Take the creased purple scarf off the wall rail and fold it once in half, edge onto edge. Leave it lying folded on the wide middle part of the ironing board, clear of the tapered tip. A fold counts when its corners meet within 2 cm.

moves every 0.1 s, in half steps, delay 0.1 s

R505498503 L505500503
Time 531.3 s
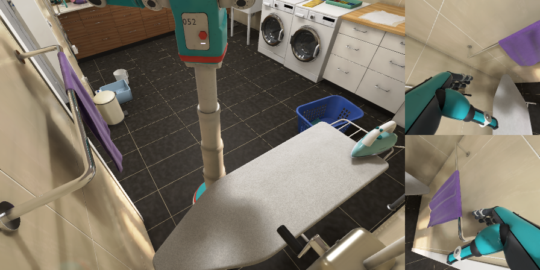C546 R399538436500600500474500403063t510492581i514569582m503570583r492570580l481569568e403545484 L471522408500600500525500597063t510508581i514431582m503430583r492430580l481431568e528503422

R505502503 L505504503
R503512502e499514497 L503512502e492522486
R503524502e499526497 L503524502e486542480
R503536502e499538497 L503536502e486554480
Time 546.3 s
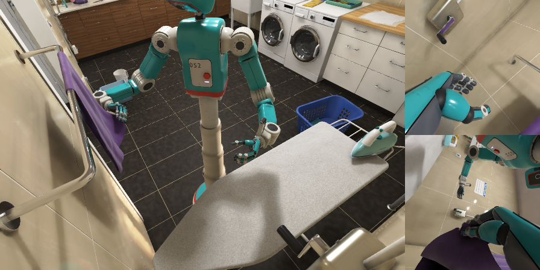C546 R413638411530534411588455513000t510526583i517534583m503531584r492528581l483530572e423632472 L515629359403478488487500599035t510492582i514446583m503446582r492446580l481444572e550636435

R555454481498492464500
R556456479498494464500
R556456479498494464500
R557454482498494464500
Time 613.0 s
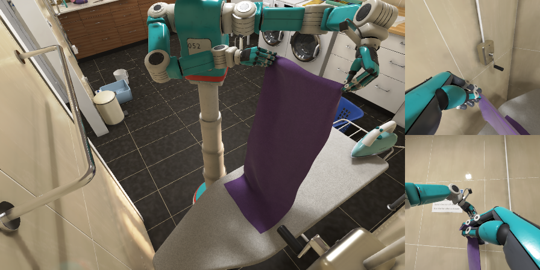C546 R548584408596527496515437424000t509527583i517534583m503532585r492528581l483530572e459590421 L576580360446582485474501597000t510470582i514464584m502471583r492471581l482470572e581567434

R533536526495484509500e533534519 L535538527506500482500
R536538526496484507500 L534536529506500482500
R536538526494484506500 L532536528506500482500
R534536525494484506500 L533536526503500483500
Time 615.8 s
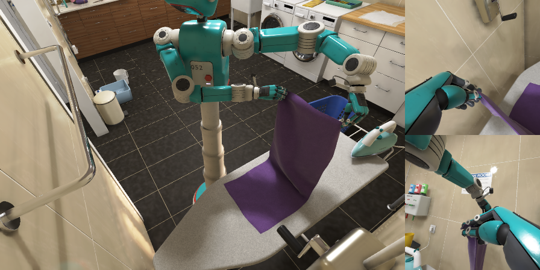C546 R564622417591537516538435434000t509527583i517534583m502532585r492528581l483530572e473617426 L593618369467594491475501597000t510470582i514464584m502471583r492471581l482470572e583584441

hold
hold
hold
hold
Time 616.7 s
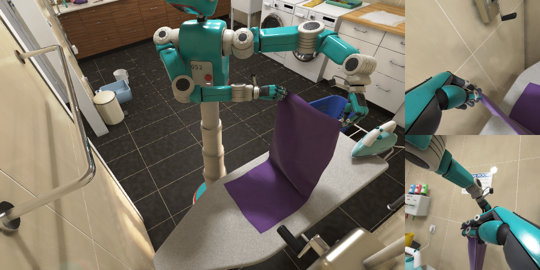C546 R564622417591537516538435434000t509527583i517534583m502532585r492528581l483530572e473617426 L593618369467594491475501597000t510470582i514464584m502471583r492471581l482470572e583584441

L508500514
L516500523
L526502531501498498500
L533504538501496498500
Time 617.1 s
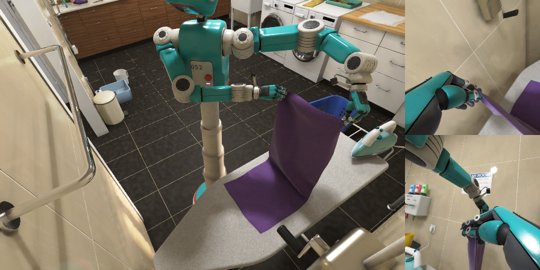C546 R564622417591537516538435434000t509527583i517534583m502532585r492528581l483530572e473617426 L596619372468594491474500596000t510470582i514464584m502471583r492471581l482470572e583583442

L537504540499496497500
L535502539499496497500
L528502535502498497500
L520502525
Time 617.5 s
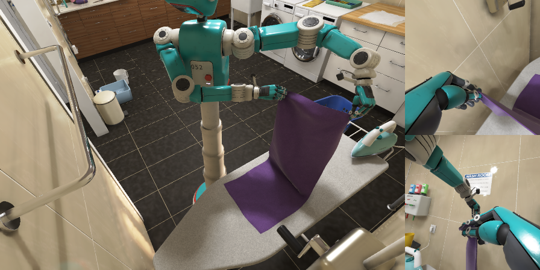C546 R564622417591538516538435435000t509527583i517534583m502532585r492528581l483530572e472617426 L604620379470595490471500596000t510470582i514464584m502471583r492471581l482470572e583582446

L511502518501498498500
L503500511
L499498506
hold
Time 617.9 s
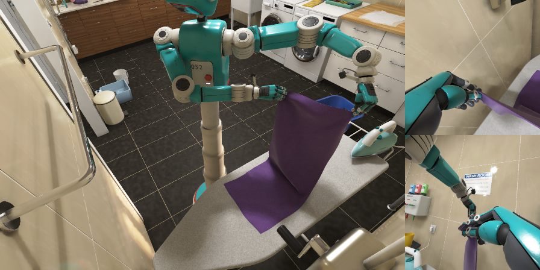C546 R564622417591537516538435434000t509527583i517534583m502532585r492528581l483530572e472617426 L607620382471595491470500595000t510470582i514464584m502471583r492471581l482470572e584582447

hold
hold
hold
hold
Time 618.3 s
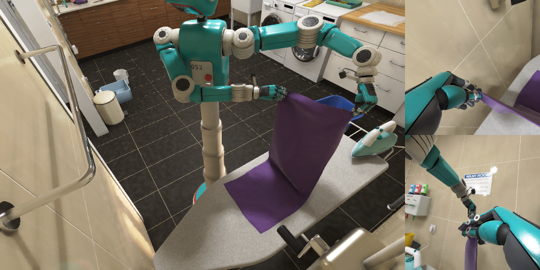C546 R564622417591537516538435434000t509527583i517534583m502532585r492528581l483530572e472617426 L607620382471595491470500595000t510470582i514464584m502471583r492471581l482470572e584582447

hold
hold
R495500504 L496502502
R495506504e504508500 L496508502e501516491
R498516503e504518500 L495516504e500526493
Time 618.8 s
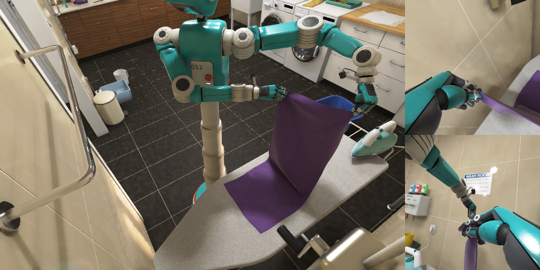C546 R564622417591537516538435434000t509527583i517534583m502532585r492528581l483530572e472618426 L607621382471595491470500595000t510470582i514464584m502471583r492471581l482470572e584583447

R498524503e506526501 L495524504e501534494
R498532503e506534501 L495532504e501540494
R497540505e505542503 L495540504e500546493
R497548505e506550506 L497548505e500550493
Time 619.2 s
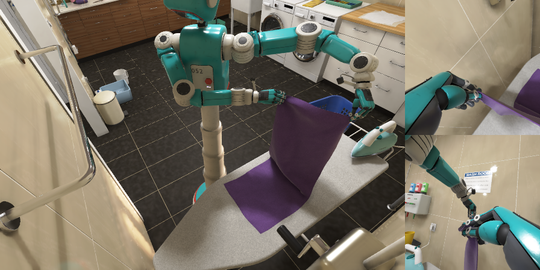C546 R564629417591537516538435434000t509527583i517534583m502532585r492528581l483530572e472625426 L607627382471595491470500595000t510470582i514464584m502471583r492471581l482470572e584591447

R498550503e505552507 L497550505e501550491
R496544502e505548503 L495544504e500548493
R495542504e503546502 L496542502e500548493
R497540505e503544502 L496542502e500548493
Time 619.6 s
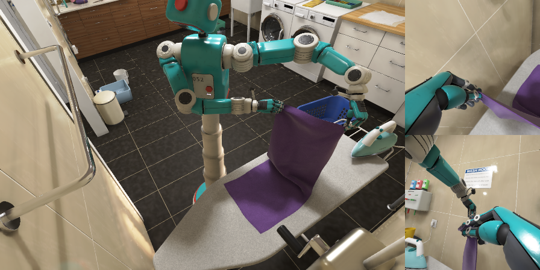C546 R564638417591537516538435434000t509527583i517534583m502532585r492528581l483530572e472633427 L607637382471595491470500595000t510470582i514464584m502471583r492471581l482470572e584598447

R498538503e504540500 L495538504e500546493
R498538503e504542500 L497538505e500546493
R497540505e503546502 L497540505e500548493
R497540505e504544500 L497540505e500548493
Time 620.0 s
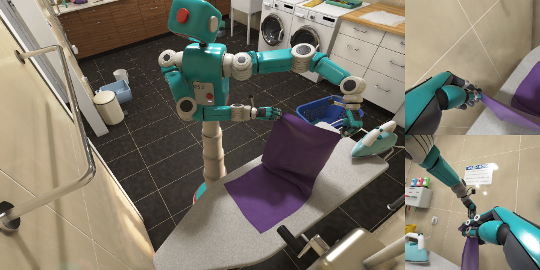C546 R564648417591537516538435434000t509527583i517534583m502532585r492528581l483530572e472645427 L607647382471595491470500595000t510470582i514464584m502471583r492471581l482470572e584610447

R498540503e504542500 L496540502e500546493
R498540503e504542500 L496540502e501546491
R496540502e503544502 L496542502e500546493
R498538503e503544502 L497540505e500544493
